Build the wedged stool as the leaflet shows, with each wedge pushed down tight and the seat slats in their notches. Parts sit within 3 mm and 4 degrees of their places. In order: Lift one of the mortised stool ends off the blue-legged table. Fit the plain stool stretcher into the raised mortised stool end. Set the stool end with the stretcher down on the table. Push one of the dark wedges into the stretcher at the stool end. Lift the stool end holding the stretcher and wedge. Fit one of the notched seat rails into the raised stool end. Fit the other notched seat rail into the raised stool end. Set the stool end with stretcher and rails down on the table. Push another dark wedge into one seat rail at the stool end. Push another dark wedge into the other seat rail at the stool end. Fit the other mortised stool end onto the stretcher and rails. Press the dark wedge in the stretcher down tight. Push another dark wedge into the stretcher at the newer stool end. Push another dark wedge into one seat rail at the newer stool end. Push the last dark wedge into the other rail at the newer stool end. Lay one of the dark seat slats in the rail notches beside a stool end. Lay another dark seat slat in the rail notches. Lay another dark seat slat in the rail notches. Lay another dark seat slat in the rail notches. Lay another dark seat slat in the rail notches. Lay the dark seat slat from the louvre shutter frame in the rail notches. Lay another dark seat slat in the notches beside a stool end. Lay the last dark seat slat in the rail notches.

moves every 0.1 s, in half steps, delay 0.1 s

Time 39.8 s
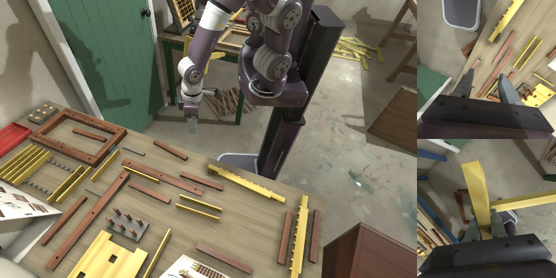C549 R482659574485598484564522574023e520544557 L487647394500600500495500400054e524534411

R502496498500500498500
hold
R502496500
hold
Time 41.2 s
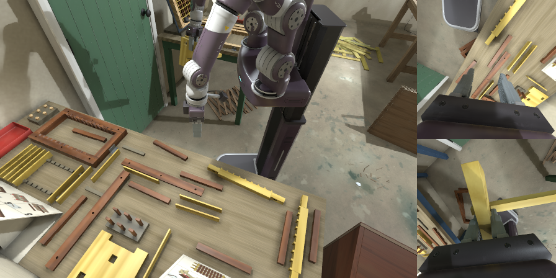C549 R475659567486598483560522577023e514544554 L492647388500600500502500400054e528534408

B500500543
B501501548
B501501552
B501501557
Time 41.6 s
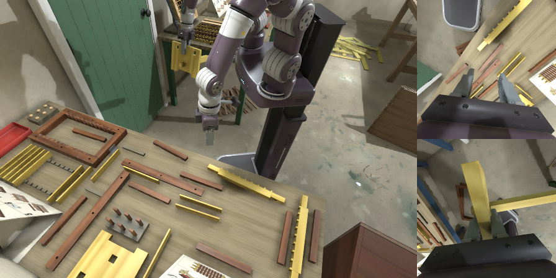C549 R464659555488598482551522583023e504544546 L503647379499600500514500401054e536534403

B501501561
B502501565
B501501569
B501501573
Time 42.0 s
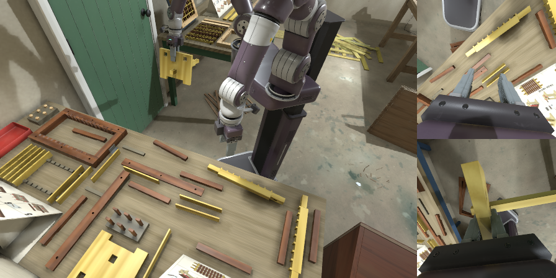C549 R451659534492598480535522591023e492544532 L519647367500600500531500405054e548534397

B501502576
B502502579
B502501582
B501501584
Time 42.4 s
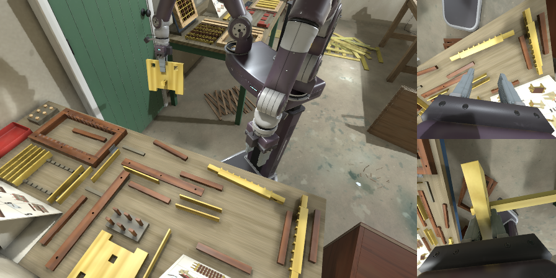C549 R440659505496598479514522597023e481544512 L543647358500600499551500414054e565534393

B501501585
B501502587
B502502588
B502502589
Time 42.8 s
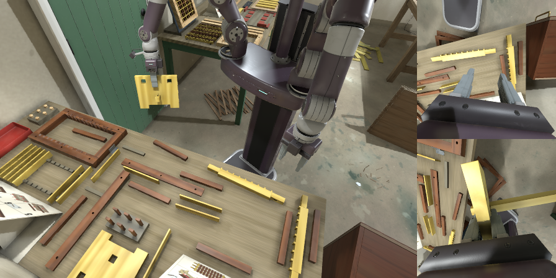C549 R436659471502598478490522597023e473544488 L572647353500600499571500429054e585534393

B502501590
B501501590
B501501589
B501502589
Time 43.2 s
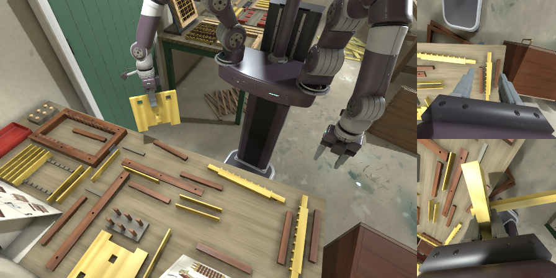C549 R441659434507598480465522591023e472544460 L603647356500600500587500450054e604534398

B502502588
B502502587
B502501585
B501501583
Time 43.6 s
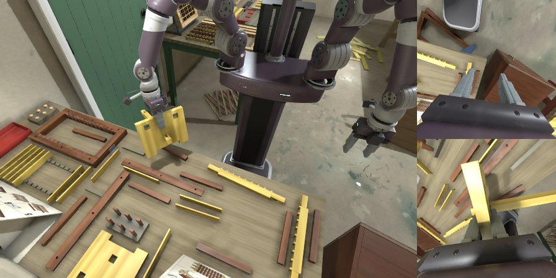C549 R454658401512598482443522579023e478544434 L631647367500600499596500474054e622534407

B501501580
B501502577
B501501575
B501501572
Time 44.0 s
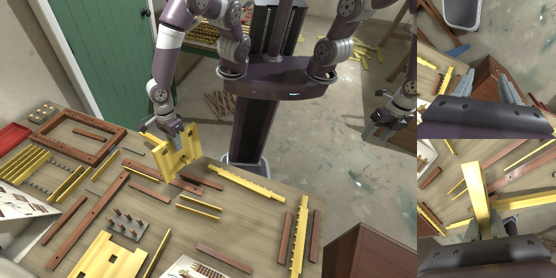C549 R474659375516598486426522564023e489544413 L653647383500600499600500497054e636534420

B501501568
B502501564
B501501560
B501501556
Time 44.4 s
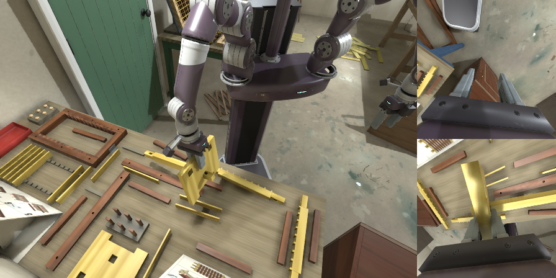C549 R495659356519598489415522548023e503544396 L669647400500600500599500517054e644534433

B501501551
B501501546
B501501541
B501501536
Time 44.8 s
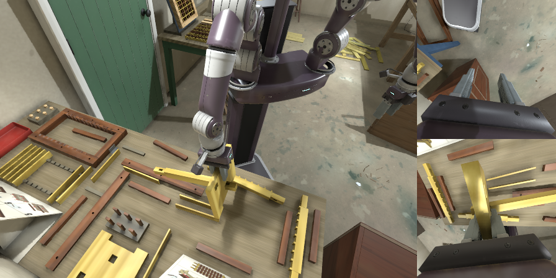C549 R514658345520598492409522534023e515544386 L679647416500600500595500532054e649534444

B500500532
B500500526
B500500520
B500500514
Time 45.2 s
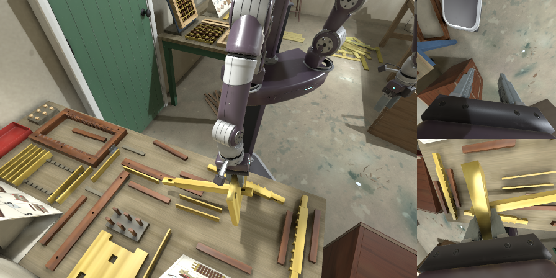C549 R526659340521598494406522525023e523544381 L684647426500600500591500541054e651534451

B500500509
B501499505
B501493512
B500481528
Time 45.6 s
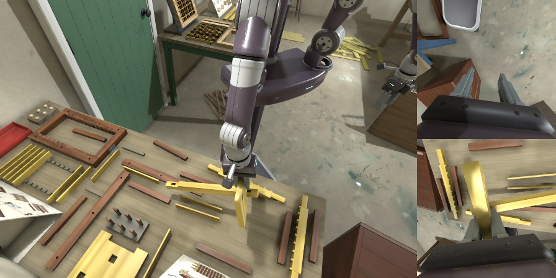C549 R530658339521598495405522522023e526544379 L685647429501600500590500544054e652534453

B501469546
L490496499500500500500 B502461557
B502459561
L498498498 B502461558
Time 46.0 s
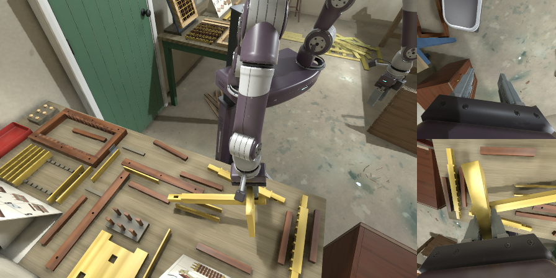C549 R535658329521598497403522511023e526545368 L679647437500600500584500554054e643534457

B501469546
B501481529
hold
hold
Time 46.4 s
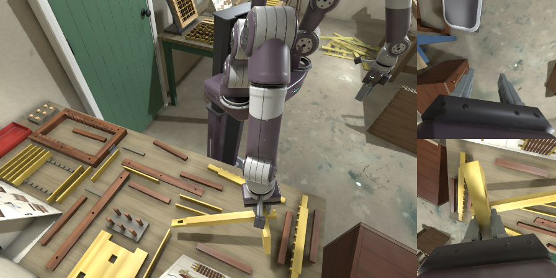C549 R542659317522598500402522498023e529544357 L670647444500600500576500565054e633534460

hold
hold
hold
hold
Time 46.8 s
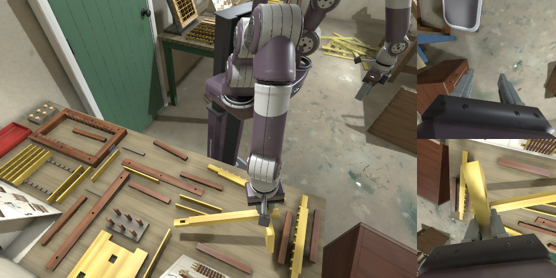C549 R544658318522598500402522498023e529544356 L671647445500600500576500565054e633534460

hold
hold
hold
hold
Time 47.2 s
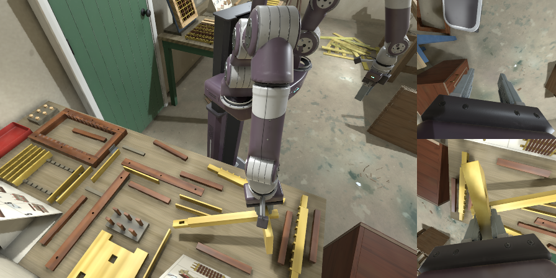C549 R543659318522598500402522498023e529544356 L671647444500600500576500565054e633534460

hold
R500506502
R502518504
R507538507500498500500
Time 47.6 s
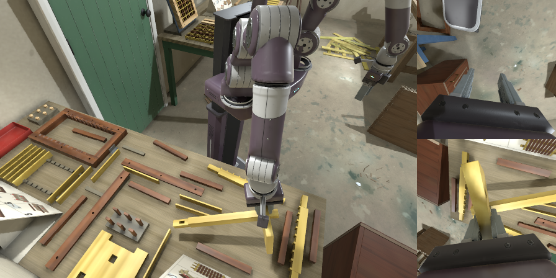C549 R543659318522598500402522498023e529545356 L671647444500600500576500565054e633534460

R509554509
R509556507502498502500
R504548506502498502500
R502542502
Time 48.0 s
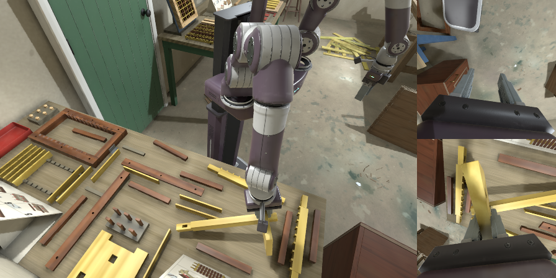C549 R545670319522598501402522497023e531552351 L671647444500600500576500565054e633534460

R500540504
R500538502
R500536502
R498524502
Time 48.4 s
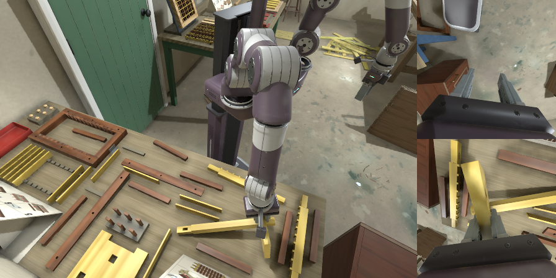C549 R546679319521598501402521496023e531560347 L671647444500600500576500565054e633534460

R498510502
hold
R500500504500500498522
hold
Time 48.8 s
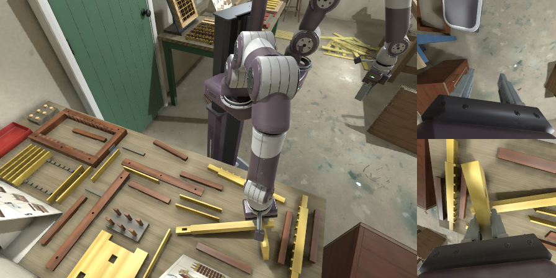C549 R545683319521598501402521496023e531563345 L671647444500600500576500565054e633534460

hold
hold
hold
hold
R496486502
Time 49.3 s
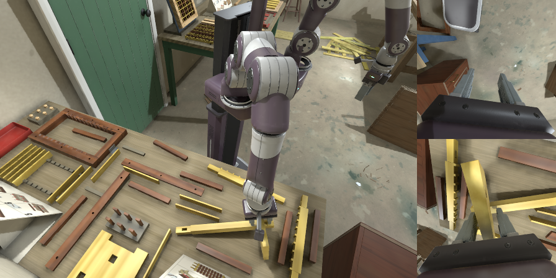C549 R546683319522598501403522496045e531563345 L671647444500600500576500565054e633534460

R492472503
R488446503
R486424503500498500500
R482414501498494500500
